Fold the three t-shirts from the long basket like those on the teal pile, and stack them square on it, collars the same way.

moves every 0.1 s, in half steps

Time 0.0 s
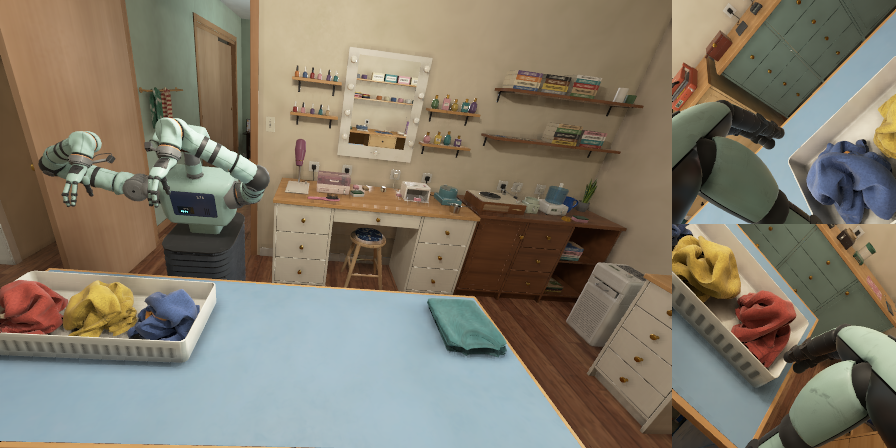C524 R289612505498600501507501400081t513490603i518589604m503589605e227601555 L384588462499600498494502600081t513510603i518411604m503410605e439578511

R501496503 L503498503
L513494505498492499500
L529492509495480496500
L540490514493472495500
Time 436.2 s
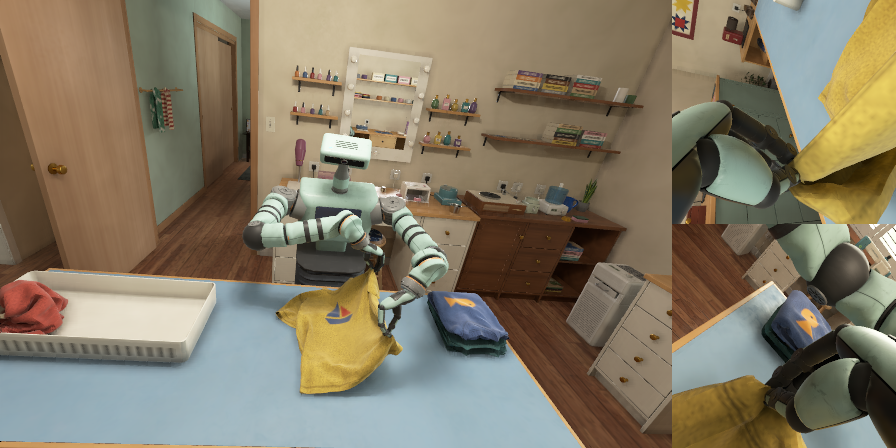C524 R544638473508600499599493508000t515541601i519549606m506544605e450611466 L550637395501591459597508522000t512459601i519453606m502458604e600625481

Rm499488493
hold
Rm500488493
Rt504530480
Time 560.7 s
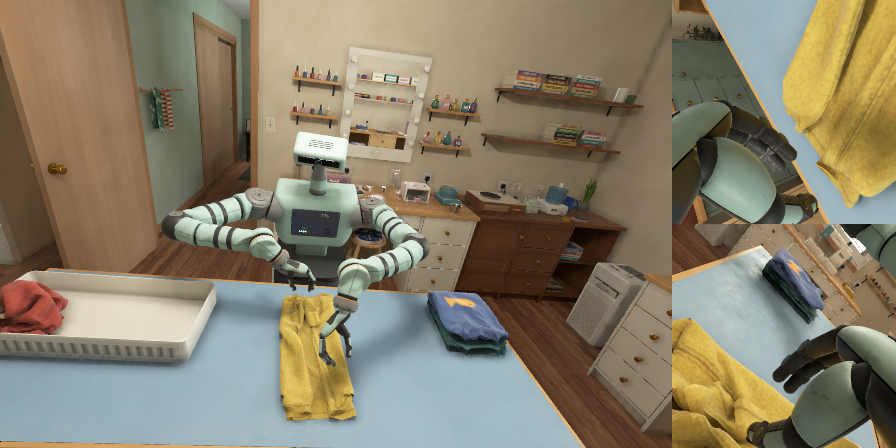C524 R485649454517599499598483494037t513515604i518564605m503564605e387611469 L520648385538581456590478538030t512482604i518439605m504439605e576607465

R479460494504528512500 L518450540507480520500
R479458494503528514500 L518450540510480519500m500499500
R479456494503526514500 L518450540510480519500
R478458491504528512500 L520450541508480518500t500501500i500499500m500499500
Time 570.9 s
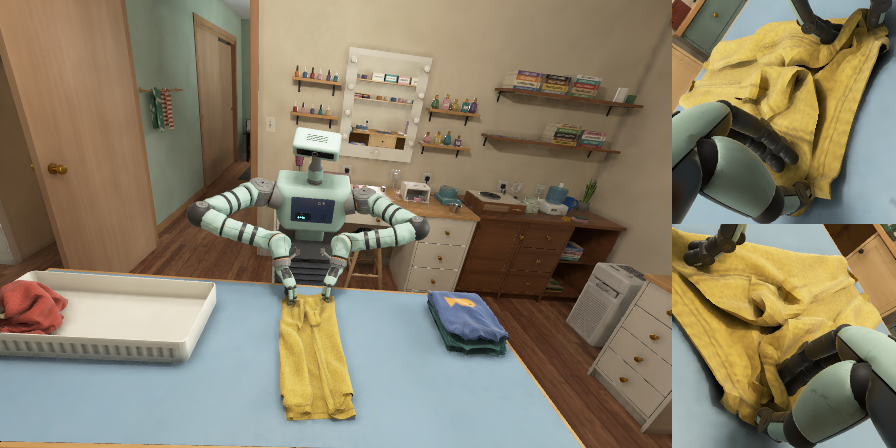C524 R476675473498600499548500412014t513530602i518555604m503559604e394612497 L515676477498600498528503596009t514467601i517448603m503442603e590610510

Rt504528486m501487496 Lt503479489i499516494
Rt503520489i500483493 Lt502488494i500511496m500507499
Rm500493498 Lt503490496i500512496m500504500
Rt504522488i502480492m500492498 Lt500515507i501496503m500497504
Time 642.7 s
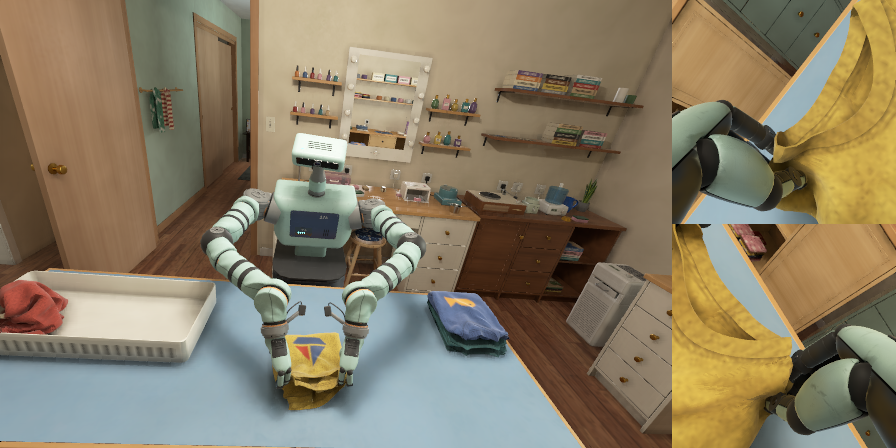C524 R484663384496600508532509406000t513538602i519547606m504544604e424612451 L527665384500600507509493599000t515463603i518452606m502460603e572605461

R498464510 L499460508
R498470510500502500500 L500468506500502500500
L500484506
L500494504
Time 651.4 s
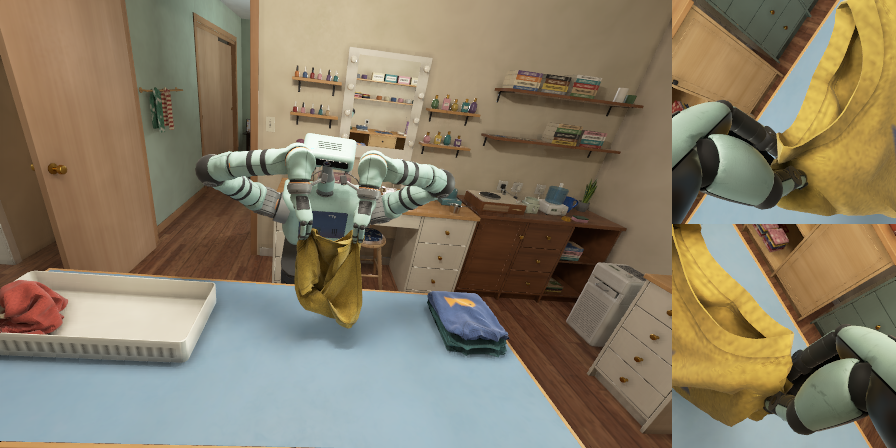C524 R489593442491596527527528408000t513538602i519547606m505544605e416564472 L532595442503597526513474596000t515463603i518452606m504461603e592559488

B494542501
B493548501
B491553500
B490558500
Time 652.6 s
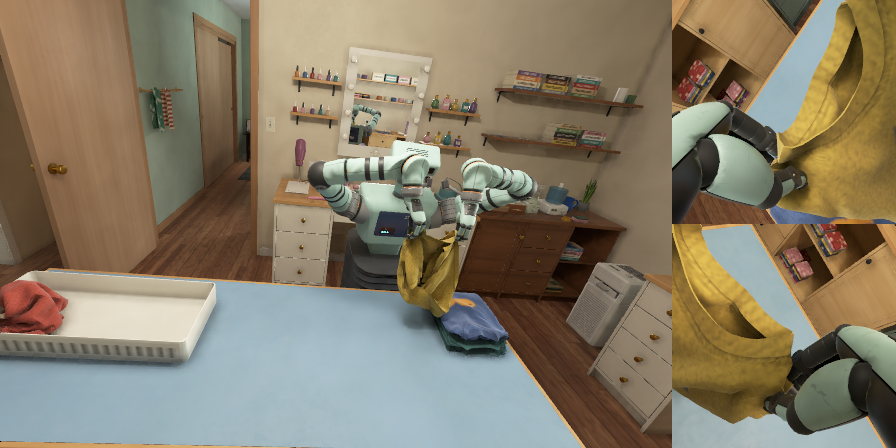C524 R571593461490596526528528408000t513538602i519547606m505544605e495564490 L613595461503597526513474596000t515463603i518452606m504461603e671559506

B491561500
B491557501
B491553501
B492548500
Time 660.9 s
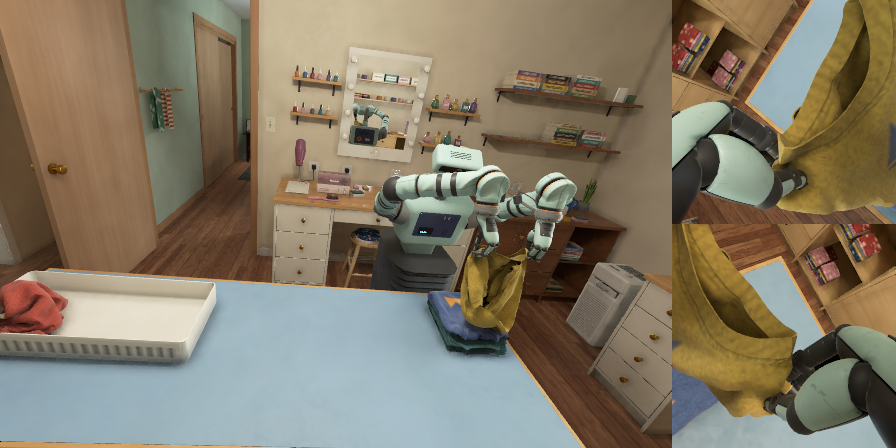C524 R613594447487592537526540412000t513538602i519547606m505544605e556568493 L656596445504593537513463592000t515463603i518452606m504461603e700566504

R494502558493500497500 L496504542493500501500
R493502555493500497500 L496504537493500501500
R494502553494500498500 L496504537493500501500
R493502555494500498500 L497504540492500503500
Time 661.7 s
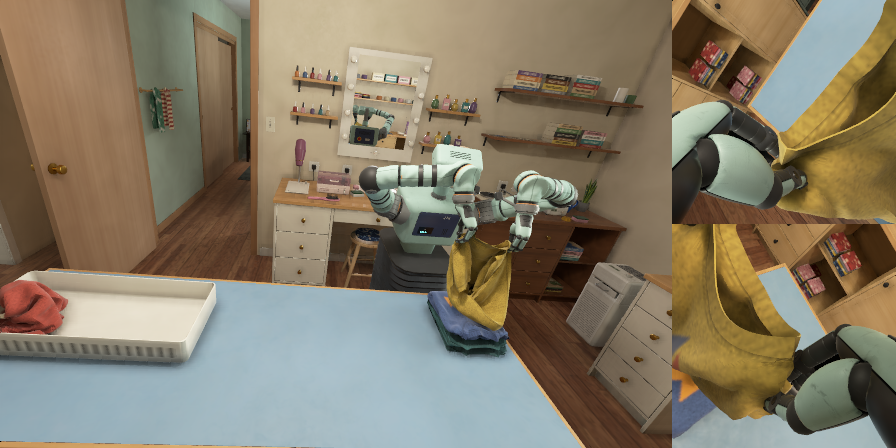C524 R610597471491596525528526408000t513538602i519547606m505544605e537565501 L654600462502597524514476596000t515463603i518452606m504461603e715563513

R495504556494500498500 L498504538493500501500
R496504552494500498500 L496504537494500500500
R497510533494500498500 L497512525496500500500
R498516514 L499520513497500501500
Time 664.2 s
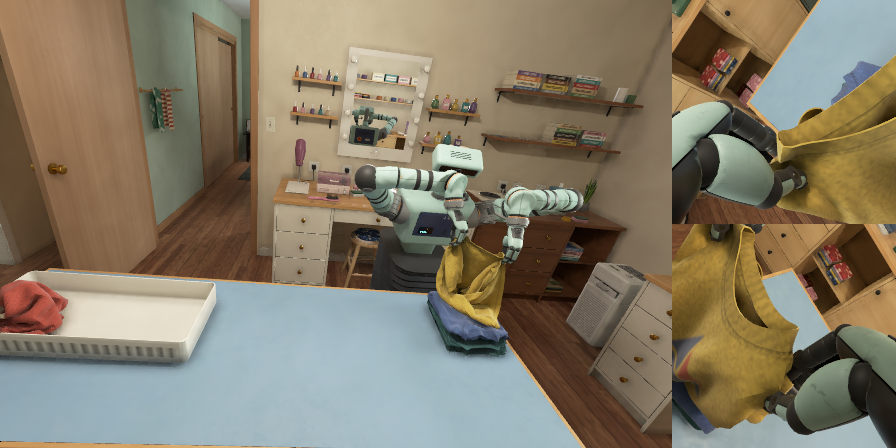C524 R614608485493598517528518406000t513538602i519547606m505544605e534565503 L657614466501599515514485598000t515463603i518452606m504461603e724569515

R499510504 L497516501
R499510504 L497516501
R499510502 L499514502
R499508502 L501512503
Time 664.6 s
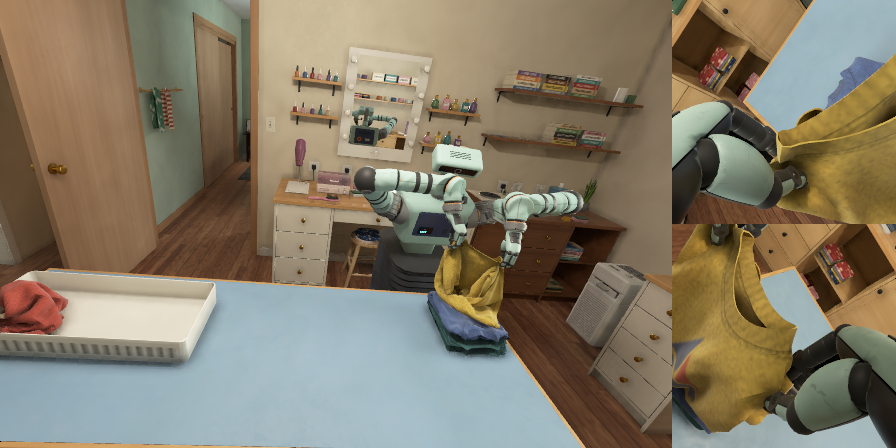C524 R613611485493598517528518406000t513538602i519547606m505544605e534566502 L657618466501599515514485598000t515463603i518452606m504461603e724570514

R499504502 L501508503
hold
hold
hold
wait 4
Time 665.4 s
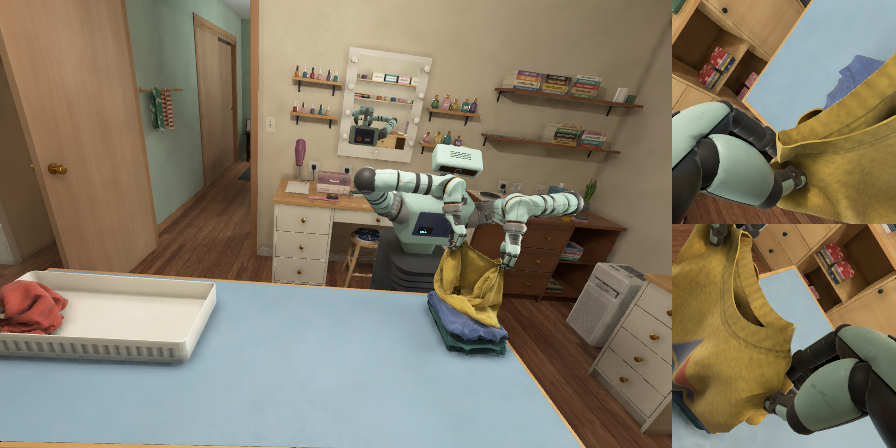C524 R613612484493598517528518406000t513538602i519547606m505544605e534567502 L657619466501599515514485598000t515463603i518452606m504461603e724571513

R501488503 L499484504
R499480502 L499472504
R499476502 L499470504
R499476502 L499470502
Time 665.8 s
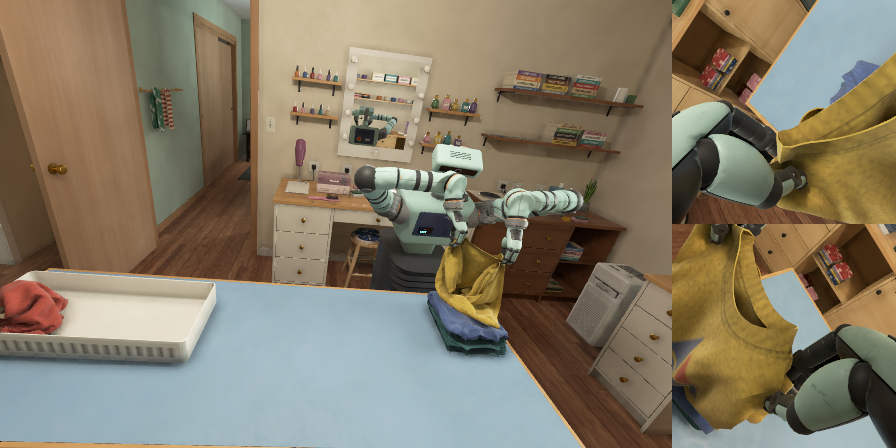C524 R613608484493598517528518406000t513538602i519547606m505544605e534566503 L657614466501599515514485598000t515463603i518452606m504461603e724569514

R499478502 L499470502
R500478500 L501468503
R500478500 L501468503
R499478502 L501470503
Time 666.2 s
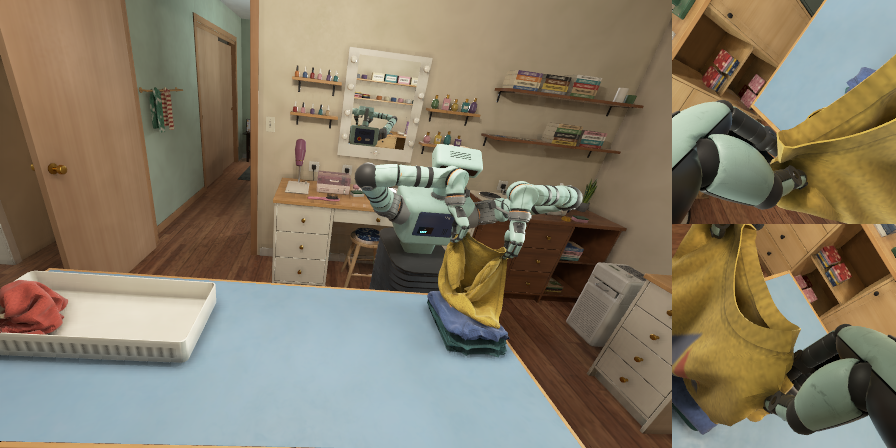C524 R613604484493598517528518406000t513538602i519547606m505544605e535564504 L657608466501599515514485598000t515463603i518452606m504461603e723567515

R497478501498500499500 L499470502
R497478501 L499472502502500501500
R499484502 L499482502
hold
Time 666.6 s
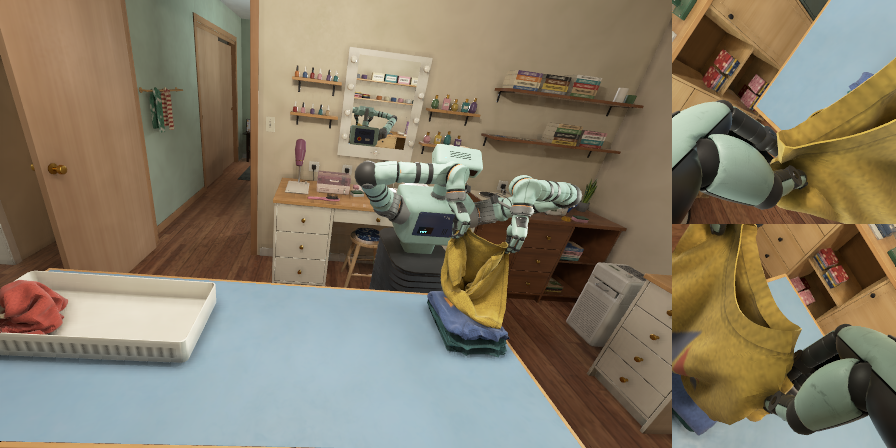C524 R613600484494598516528517406000t513538602i519547606m505544605e535563505 L657604466501599516514484598000t515463603i518452606m504461603e722565516

hold
hold
hold
L499496502
L500496500
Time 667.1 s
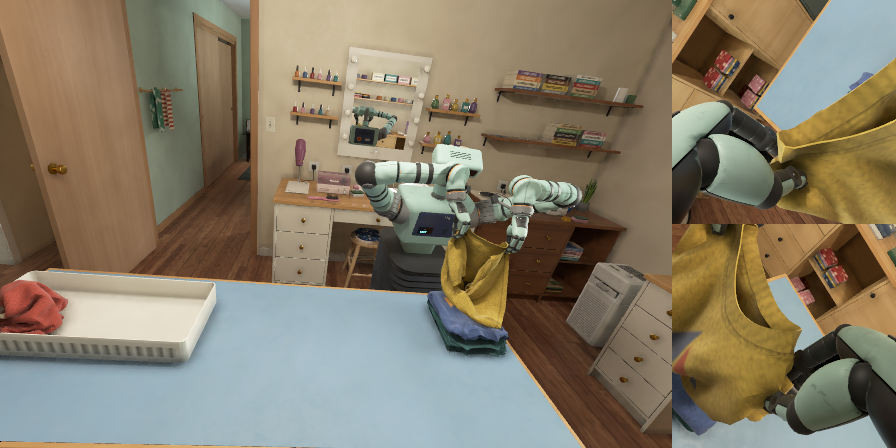C524 R613601484493598516528517406000t513538602i519547606m505544605e535563505 L657604466501599516514484598000t515463603i518452606m504461603e722565516

hold
hold
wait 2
R501500509 L502500501
R500502517 L503504497
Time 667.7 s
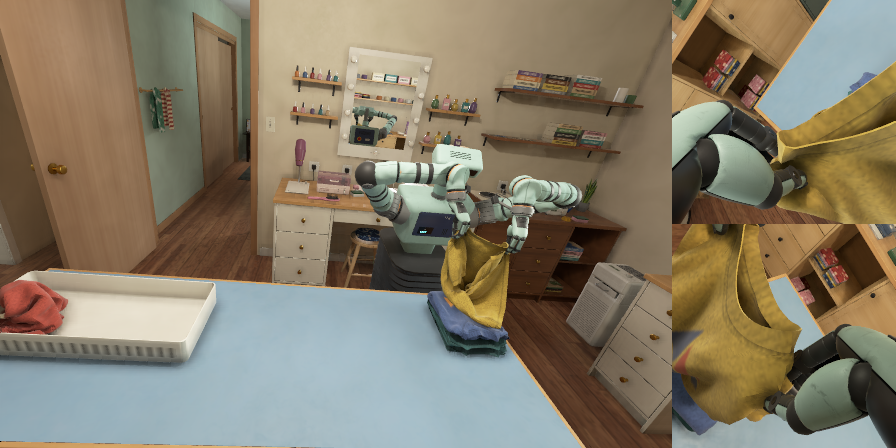C524 R613601484493598516528517406000t513538602i519547606m505544605e535562505 L657604466501599516514484598000t515463603i518452606m504461603e722565516

R499502519503500499500 L502504494
R500504517 L501506496
R500510511e499512491 L500514500
R500516506 L499522502
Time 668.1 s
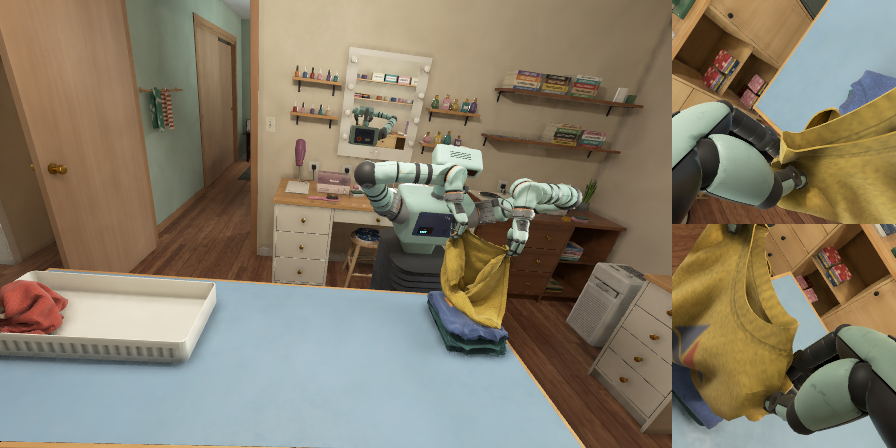C524 R613603487494598517528518406000t513538602i519547606m505544605e534563505 L658607465501599516514484598000t515463603i518452606m504461603e722566515

R501520503 L499524502
R499520502 L500524504
R499520504 L501524503
R499520502 L500524504
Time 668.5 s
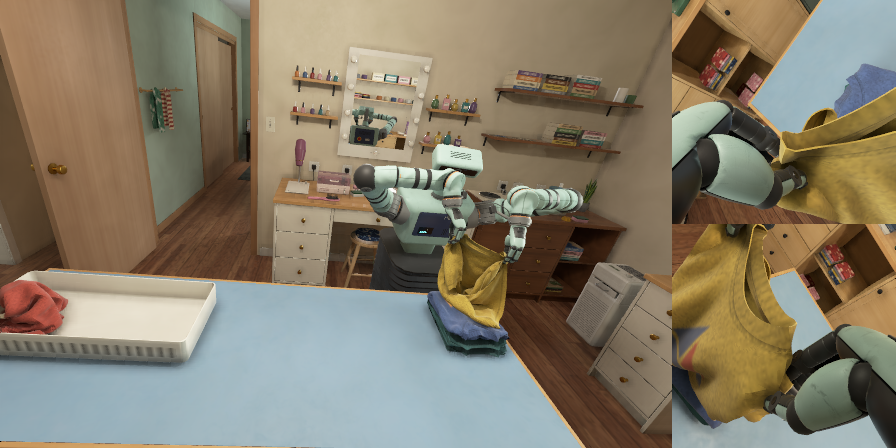C524 R613608487494598517528518406000t513538602i519547606m505544605e534565503 L658613465501599516514484598000t515463603i518452606m504461603e723569514

R499520502 L500524504
R500518500 L501524503
R502518490 L500520500
R502518479502500501500 L498516495
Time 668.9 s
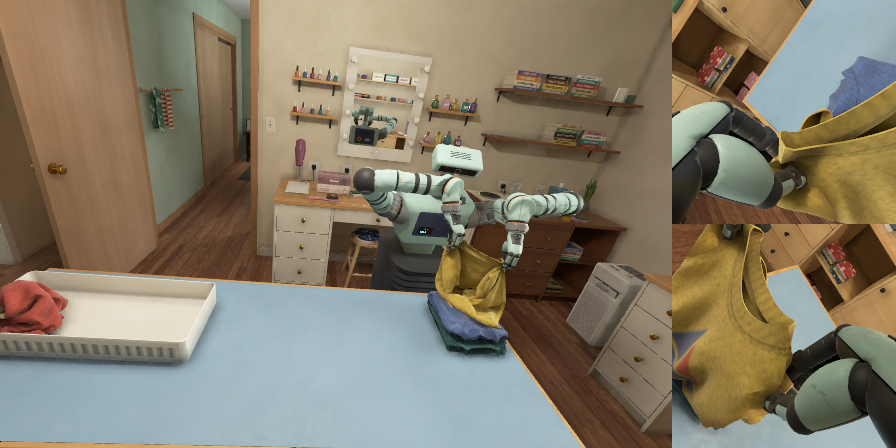C524 R613613486494598517528518406000t513538602i519547606m505544605e534568502 L658619465501599516514484598000t515463603i518452606m504461603e724571513

R500516472 L499514491503500499500
R500516472 L500514489
R500516474500500500500 L499514491
R500516474502500501500 L499512493500500500500
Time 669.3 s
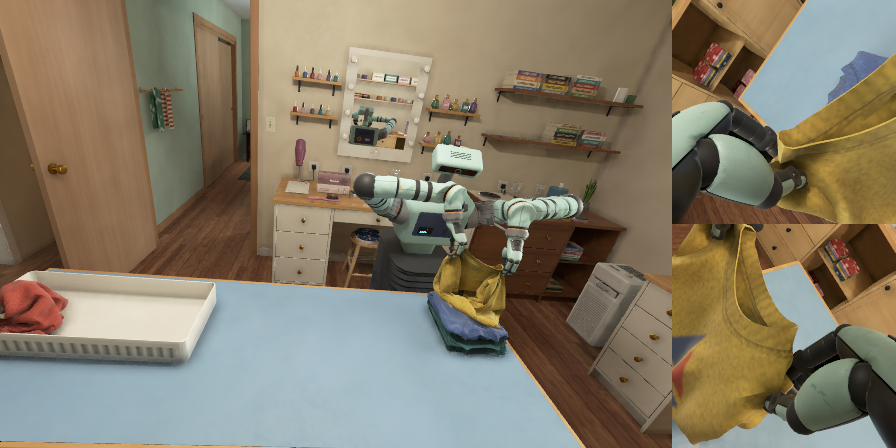C524 R613617479493598519528520406000t513538602i519547606m505544605e534572499 L658623462502599517514483598000t515463603i518452606m504461603e723573511

R502514473 L499512493502500501500
R502516473500500500500 L499514491
R500516474 L499514491
R500516474500500500500 L499514491501500498500
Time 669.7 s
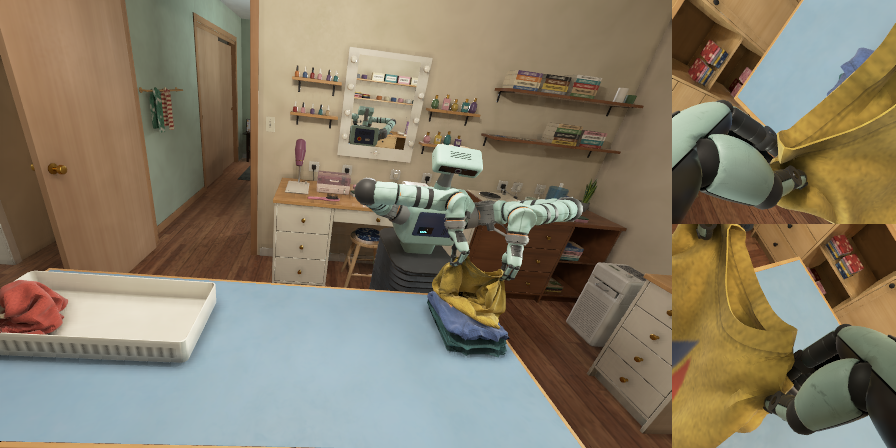C524 R614621473493598520528521406000t513538602i519547606m505544605e535575496 L657626460501598518514482597000t515463603i518452606m504461603e722576509

R499516476 L499514491
R501518477 L500514489
R500520478500500500500 L500514489
R500520478 L499516491
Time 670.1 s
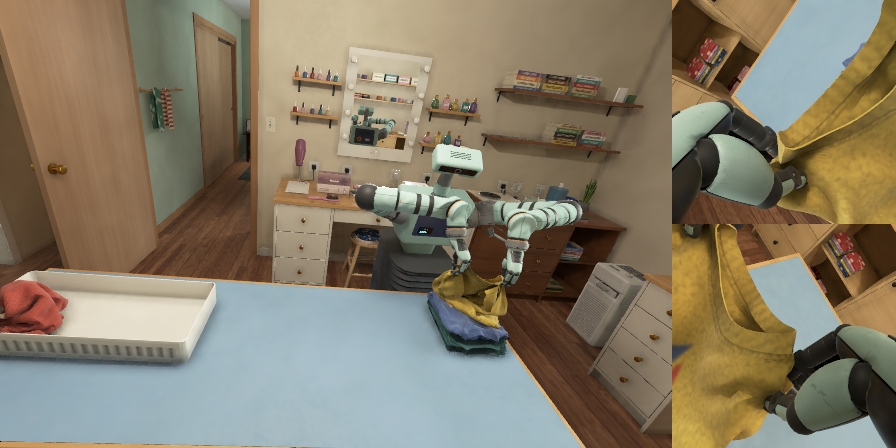C524 R614626467493598521528522407000t513538602i519547606m505544605e536579494 L657630457502598519513481597000t515463603i518452606m504461603e721578507

R501518477 L500516489
R501518477 L501514487
R501520477 L498514488
R501520477 L497516490
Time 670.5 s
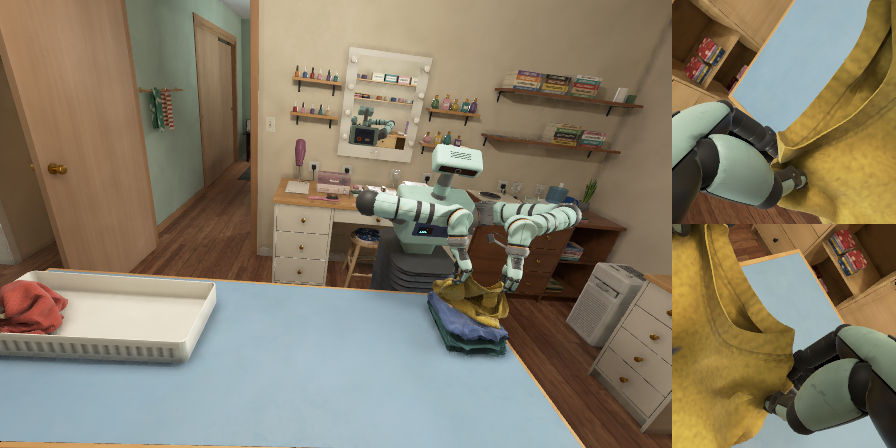C524 R614631461493597521528522407000t513538602i519547606m505544605e538583492 L657634454502598519513481597000t515463603i518452606m504461603e720581505

R500518478 L500516489
R499518480 L500516489
R500520478 L499514491
R501520481 L499514491
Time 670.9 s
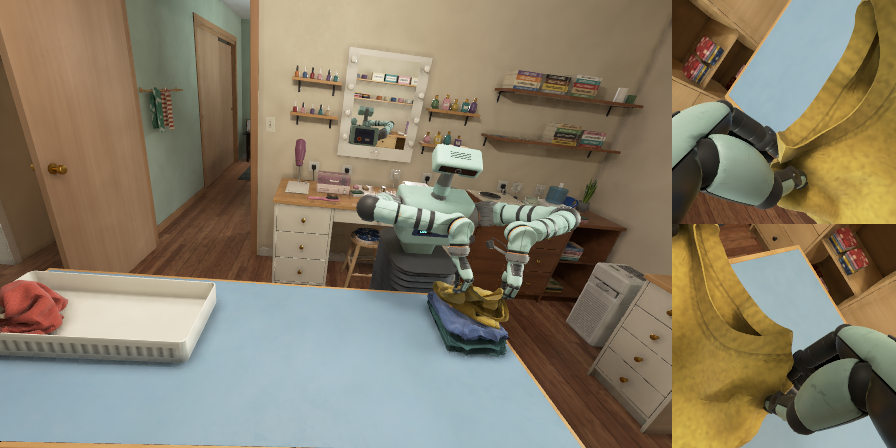C524 R614636456493597521528522407000t513538602i519547606m505544605e539587490 L657639451502598519513481597000t515463603i518452606m504461603e720583504

R500510489
L500500500
hold
hold
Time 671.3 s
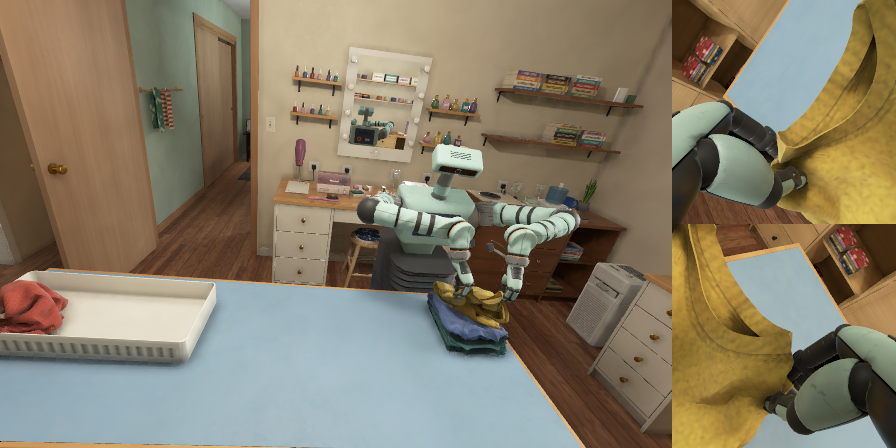C524 R614638454493598521528522407000t513538602i519547606m505544605e539589489 L657640450502598519513481597000t515463603i518452606m504461603e719584503

hold
R500496500
R500498500 L500498500
R500506494 L500504496
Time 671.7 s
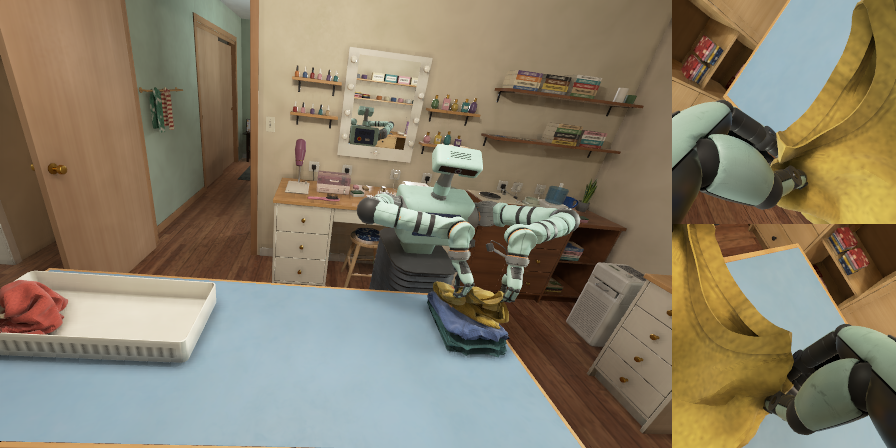C524 R614638454493598521528522407000t513538602i519547606m505544605e539589489 L657640450502598518513481597000t515463603i518452606m504461603e719584503

R500514485 L499512491
R501516481 L499516487
R500518483 L499518487
R499518482 L498518488
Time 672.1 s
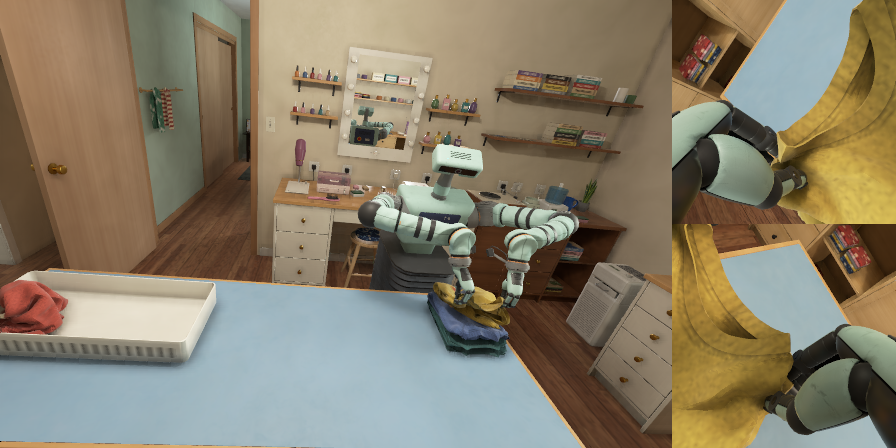C524 R614642450493597521528522407000t513538602i519547606m505544605e540592488 L657644447502598519513481597000t515463603i518452606m504461603e718587502

R500518483 L500516489499500502500
R500518483498502499500 L500516489
R499518480 L500516489500500500500
R499518482 L499516487
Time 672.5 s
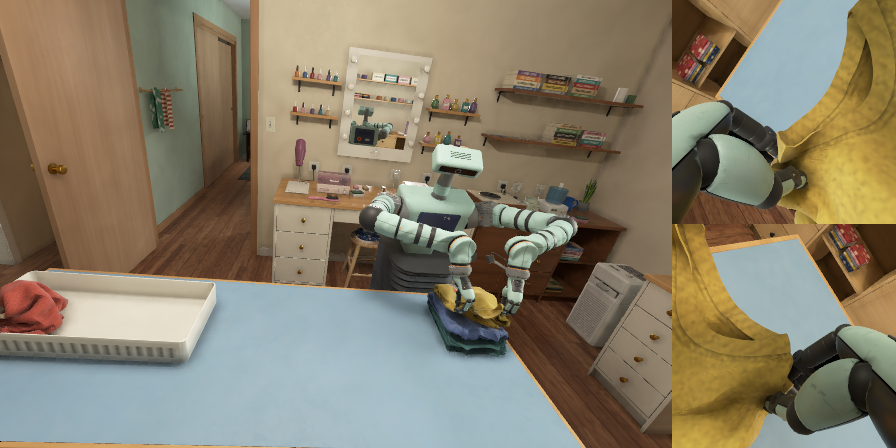C524 R614647445493598521528522406000t513538602i519547606m505544605e542595487 L657648444501598519514481597000t515463603i518452606m504461603e717590500

R499518482497500501500 L499516487
R500518485 L500516489
R500518489 L501518492
R500518494 L500518494
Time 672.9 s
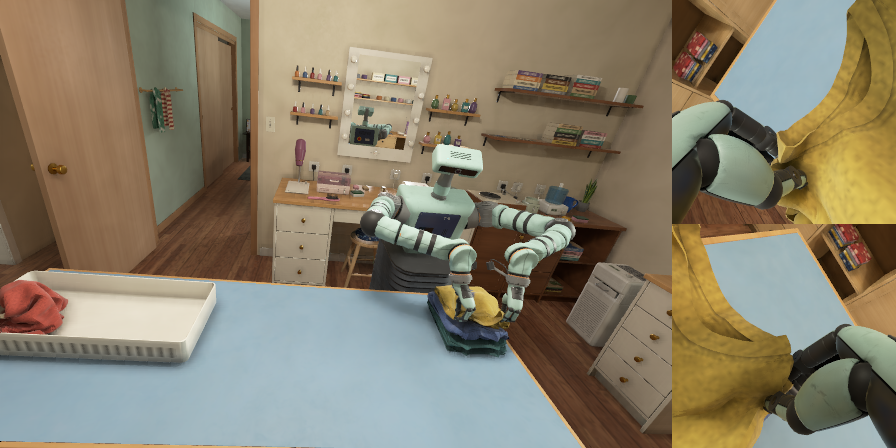C524 R614652441492598520527521406000t513538602i519547606m505544605e543599486 L657653441502598519513481597000t515463603i518452606m504461603e715594499

R501518492 L499518493
R499518491 L499518491
R499518493 L500516494t504465477
R500510496t504524486i497479489m499492495 L501508498t502474485i498523488m500504497
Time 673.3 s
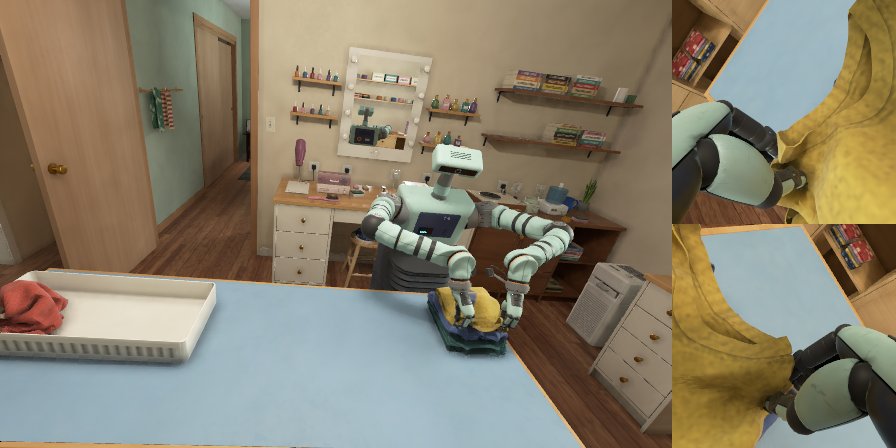C524 R614657439492598520527521406000t513538602i519547606m505544605e544602485 L657658438502598519514481597000t515463603i518452606m504461603e714597497

Rt501506497i498492496m499500498 L500500500t499492497i499509496m500496501
Rt500492502i499502499m499506500 Lt498507501i500499499m500490502
Rt500490502i499504499m500507501 Lt498509501i500498499m500489502
Rt501489502m500506501 Lt497510501m500491502
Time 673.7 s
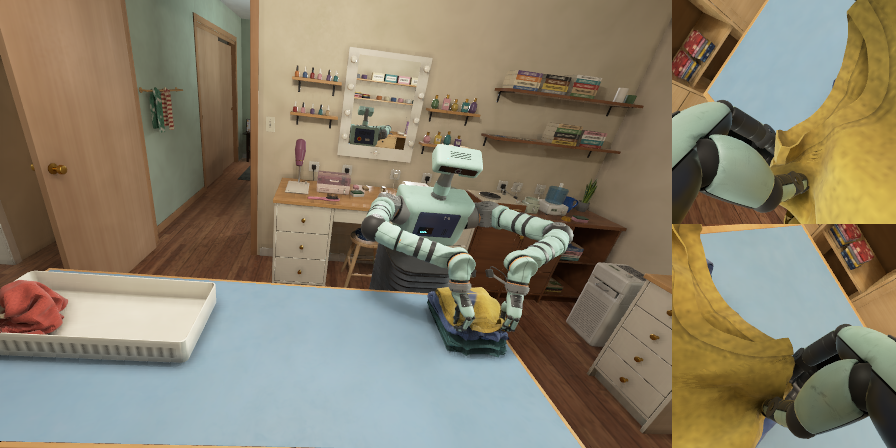C524 R614657439492598520527521406004t512532603i518549605m503549605e544602485 L656658438502598519514481597004t514468604i518451605m503452605e714597497

Rm500503501 Lt498508501i500498500m500496501
Rt500498500m500501500 Lm500499500
Rt500497500i500503500m500503500 Lt499506500i500497500m500498500
Rt500496500i500504500m500504500 Lt500508500i500495500m500496500
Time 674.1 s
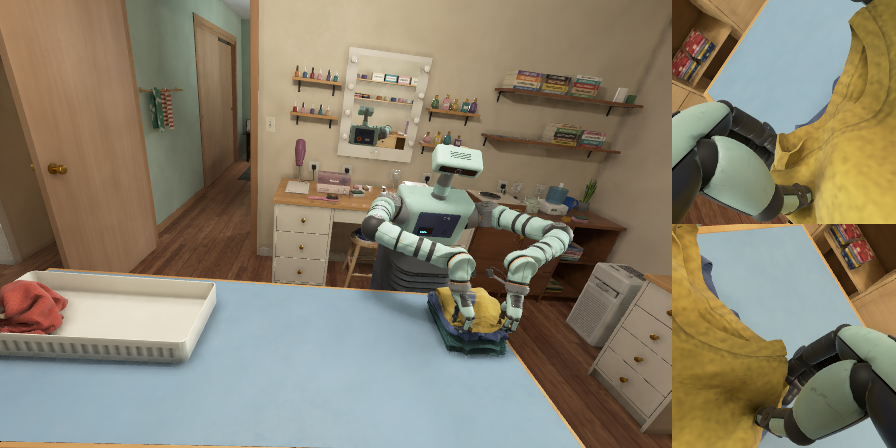C524 R614657438492598520527521406013t513526604i518552605m503552605e544602485 L656658438502598519514481597015t512475605i518449605m503448605e714597497

Lt500506500
Rt500498500 Lt501500500
Rt500497500i500503500m500503500 Lt501500500i500497500m500497500
Rt500495500i500506500m500505500 Lt501502500i500495500m500495500
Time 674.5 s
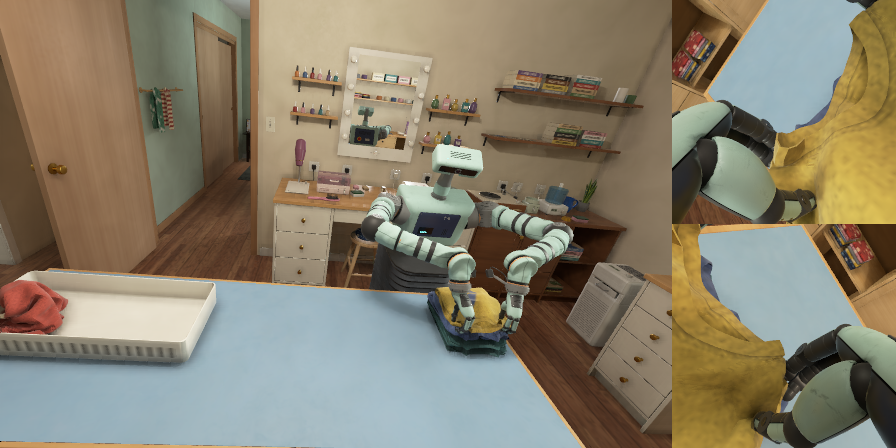C524 R614657438492598520527521406022t513522604i518556605m503557605e544602485 L657658438502598519514481597023t513479604i518443605m503443605e714597497

hold
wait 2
Lt500501500
Rt500497500i500503500m500503500 Lt500503500i500498500m500498500
Rt500495500i500505500m500505500 Lt500506500i500495500m500495500
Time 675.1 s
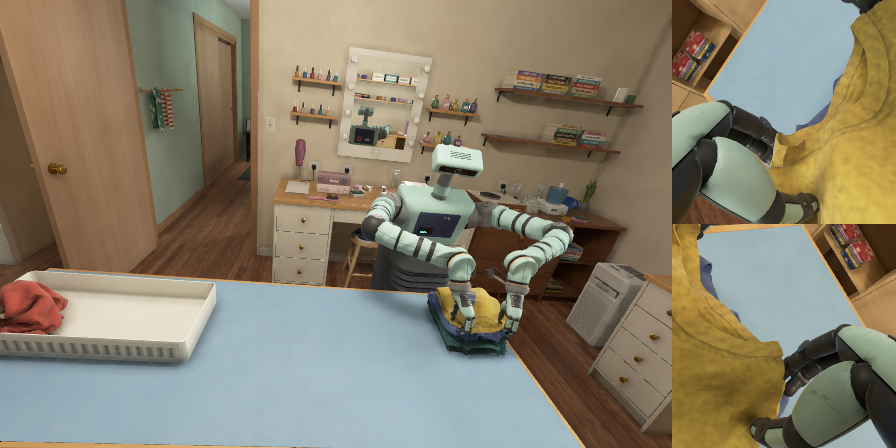C524 R614657439492598520527521406032t513517604i518562605m503562605e544602485 L657658438502598519514481597031t513482604i518439605m503439606e714597497

Lt500505500
hold
hold
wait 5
R500490494491500496500 L500492494490500503500
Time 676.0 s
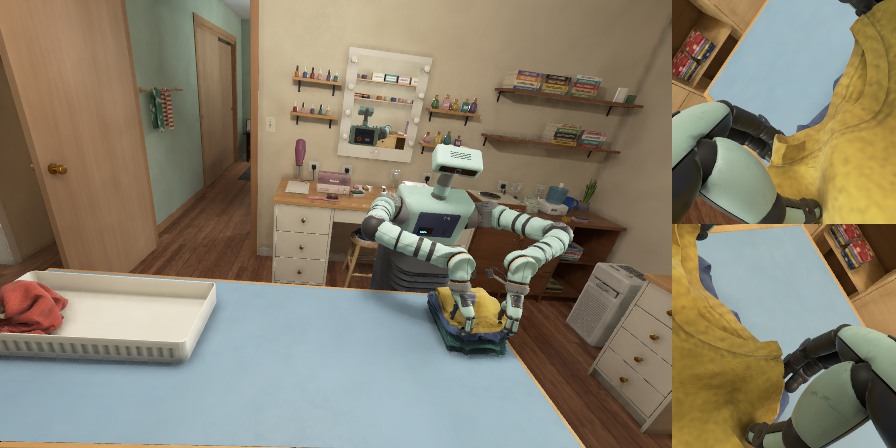C524 R614657439492598520527521406039t512514604i518566605m503565605e544602485 L656658438502598519514481597039t513486604i518435605m503435606e714597497

R500484485479500494500 L502486484479500504500e509498504
R501482481475500492500 L502482484475500503500
R500484483475500492500 L500482483473500502500
R500484483475500492500 L501484481474500505500
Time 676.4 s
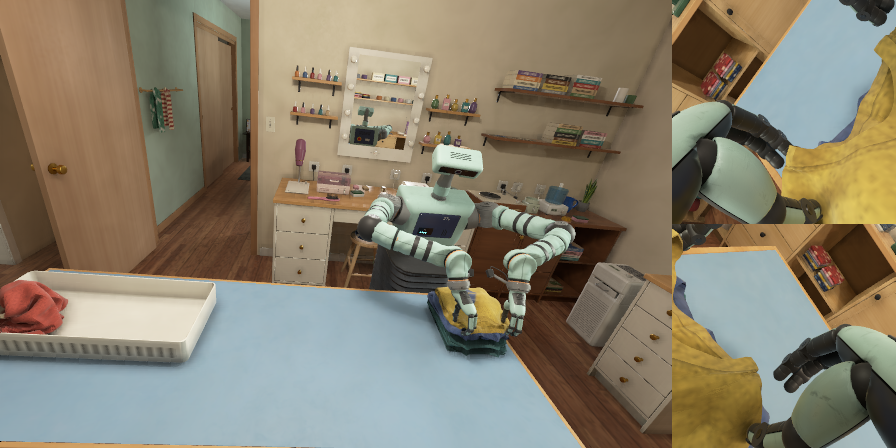C524 R614655434498600502528503404039t512514604i518566605m503565605e541603486 L657655433499600501514499599039t513487604i518435605m503435606e717596499

R500484483477500493500 L502484484477500504500
R499474487484500496500 L505472487482500501500
R496462490492500499500 L507462492491500501500
R494458493494500498500 L507458494496500500500
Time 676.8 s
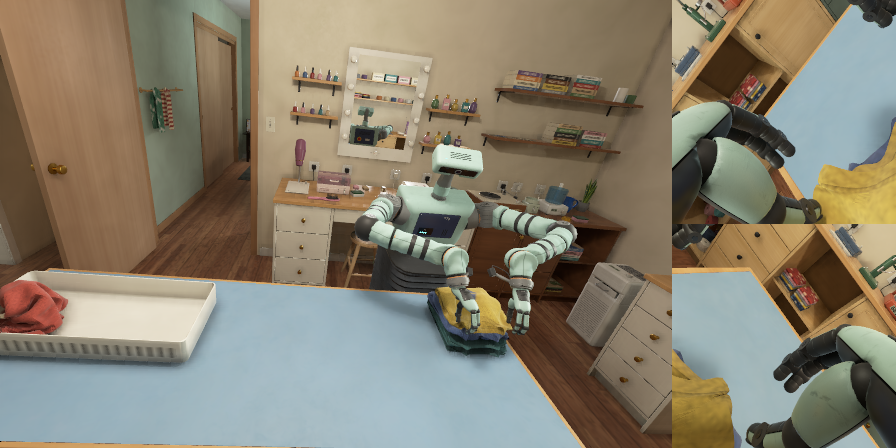C524 R614650429501600490528490405039t512514604i518566605m503565605e539603487 L658650429497599489514512598039t513487604i518435605m503435606e719595500

R494458493494500498500 L507458494496500500500
R492460493 L509460493496500500500
R491458496498500499500 L510458497
R488448514504498501500 L508448516504502500500
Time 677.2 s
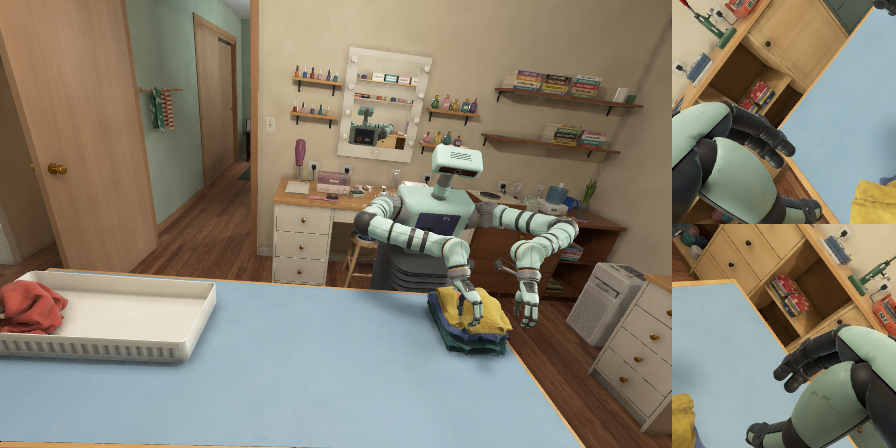C524 R612641428502599488528488405039t512514604i518566605m503565605e537599488 L660641427497599486514514598039t513487604i518435605m503435606e720592501

R484438534511496504500 L510438539512504498500
R483434547517496507500 L513432548517504496500
R482434549517496507500 L513434548519504497500
R482434545517496507500 L511436548519506497500
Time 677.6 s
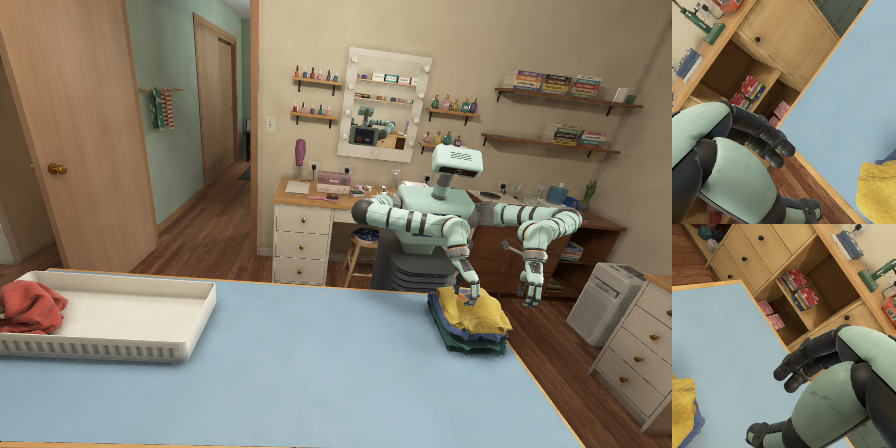C524 R608627437499600497531498405039t512514604i518566605m503565605e534590491 L662627437498600497517504599039t513487604i518435605m503435606e723583506

R482436545519496507500 L514434546519506497500
R481434546519494506500 L514434546520504497500
R483432547519494506500 L511434548521504496500
R481432546519496507500 L510434549519504495500
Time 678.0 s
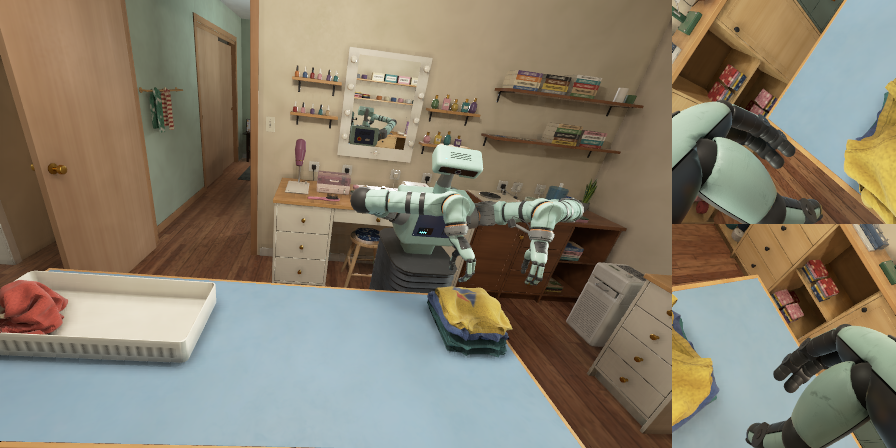C524 R604613447494599511535512407039t512514604i518566605m503565605e533581495 L665613447501599511521489597039t513487604i518435605m503435606e724575511

R481434546519496507500 L511434548519504497500
R481434546519496507500 L509434547519504497500
R483438543517496507500 L508438544517504496500
R491460527511498504500 L506460528512504496500
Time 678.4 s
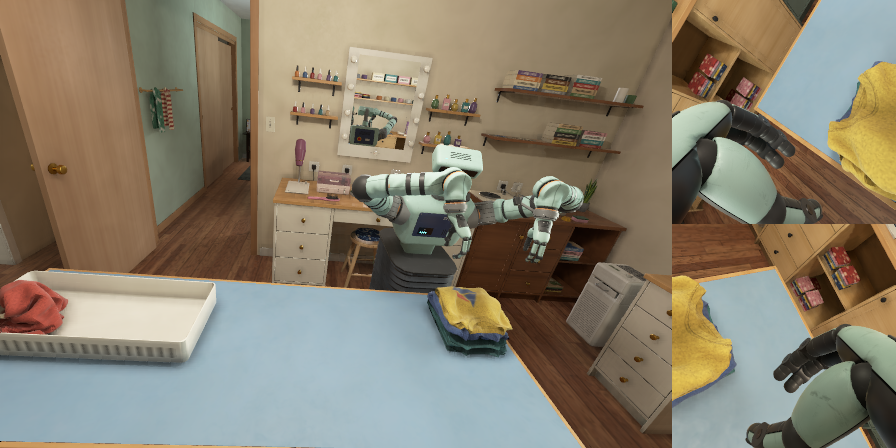C524 R600599457489597523536526410039t512514604i518566605m503565605e533572499 L667600457504597523523477594039t513487604i518435605m503435606e723568515

R498484510
hold
hold
hold
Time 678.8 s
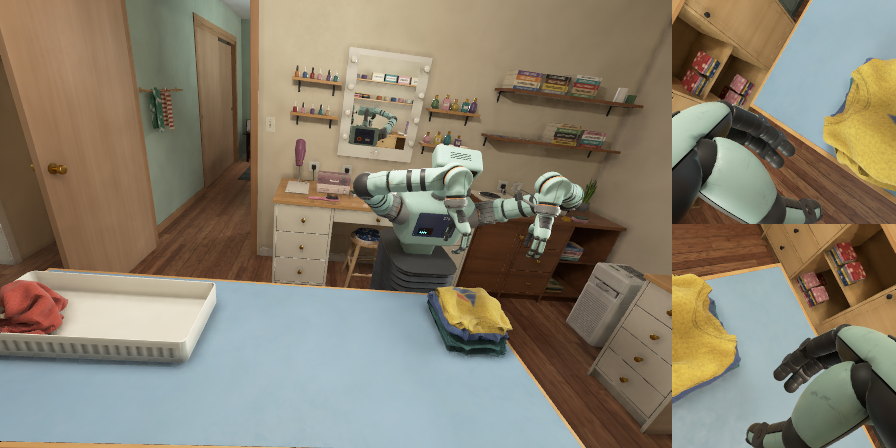C524 R600597457488596525536528411039t512514604i518566605m503565605e534571499 L668598458505597526524474594039t513487604i518435605m503435606e723567515

hold
L500496506
hold
hold
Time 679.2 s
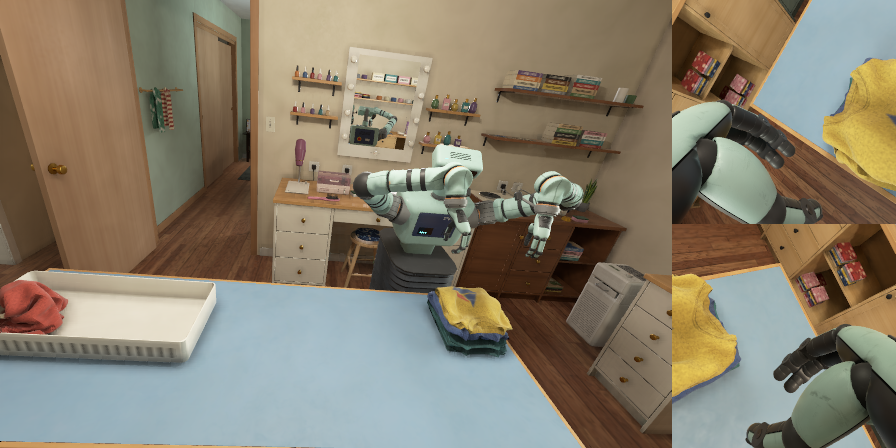C524 R599597458488596525536528411039t512514604i518566605m503565605e534571500 L668598459505597526524474594039t513487604i518435605m503435606e723567516

hold
L508508501494510504500e516510504
L517520500489522506500i500501500
L522526500488526508500
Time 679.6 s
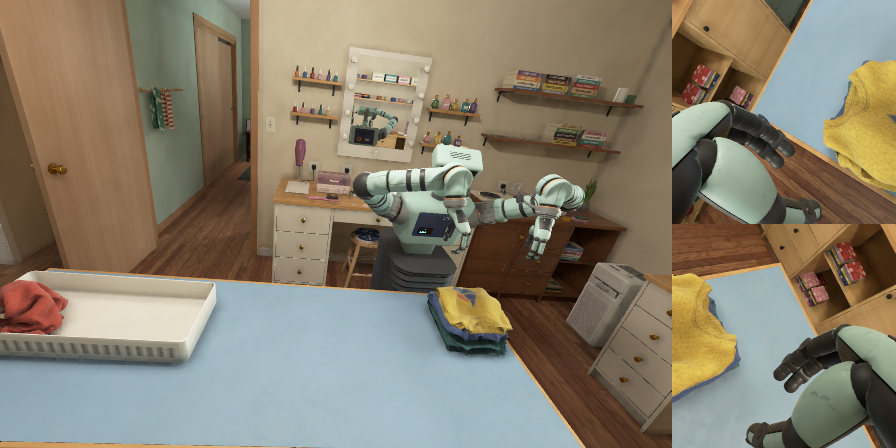C524 R599597458488596525536528411039t512514604i518566605m503565605e534571500 L669601458505598521532478592039t513487604i518435605m503435606e727569517

L520528499488526508500t500499500m500501500
L518526499488526508500
L518526499490526509500
L518526499488526508500
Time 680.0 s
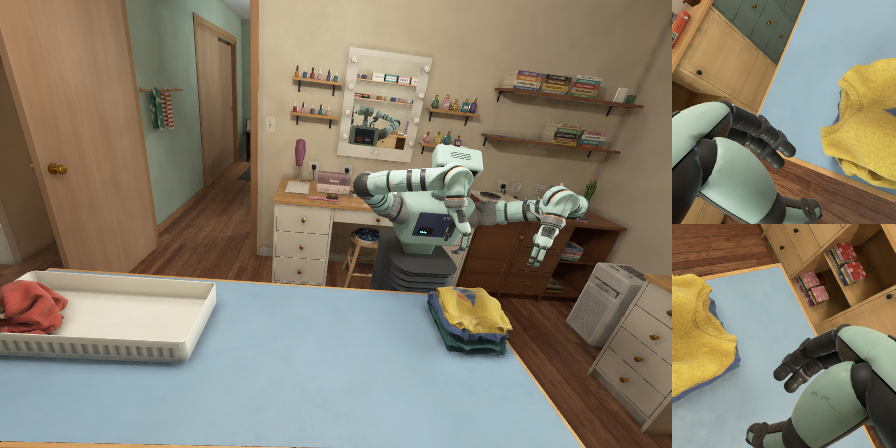C524 R600597458488596525536528411039t512514604i518566605m503565605e534571500 L673607456502599512551489585038t513486604i518435605m503435606e735577519

L518526499488526508500m500501500
L520526499489526506500i500501500
L520526499489526506500
L518526499490526509500t500499500
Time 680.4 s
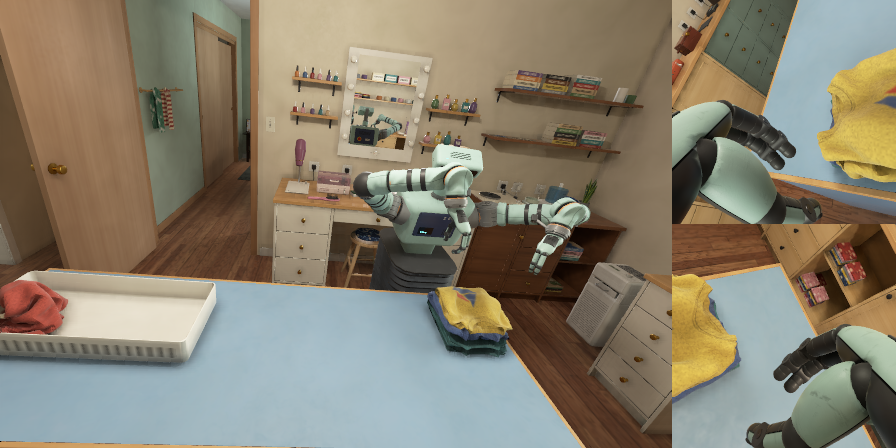C524 R600597458488596525536528411039t512514604i518566605m503565605e534571500 L677614454498600502568500573037t513486604i518436605m503436606e741585523

L519528497490526509500t500499500
L519528497488526508500
L519528497488526508500
L514534493493528508500
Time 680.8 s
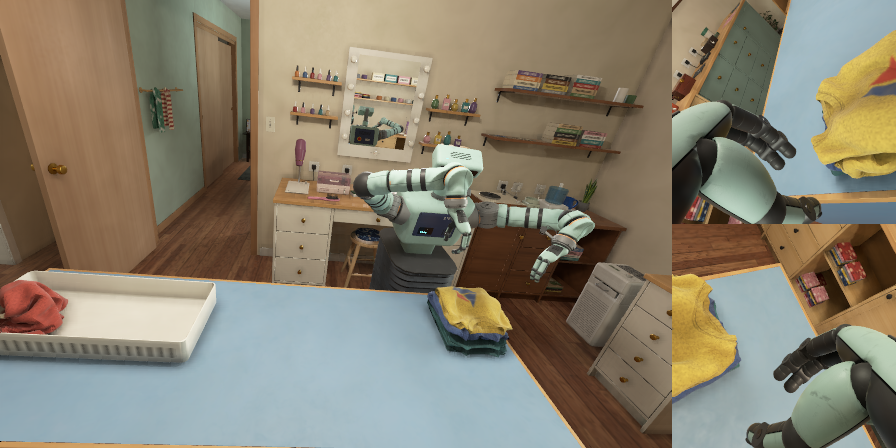C524 R600597458488596525536528411039t512514604i518566605m503565605e534571500 L680621452491599495581511557036t513485604i518436605m503436606e746592526

L512542487496528511500
L510544485496528511500
L510544485496528511500
L510544485496528511500
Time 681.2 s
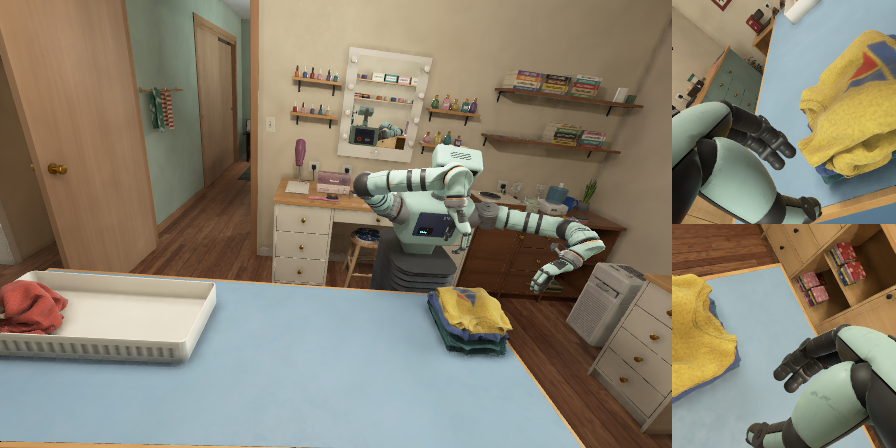C524 R600597458488596525536528411039t512514604i518566605m503565605e534571500 L682631448481598495591520538036t513485604i518436605m503436606e746602524

L508544486496528509500
L508544486496528509500
L509544484496528511500
L509544482496528511500e469554466
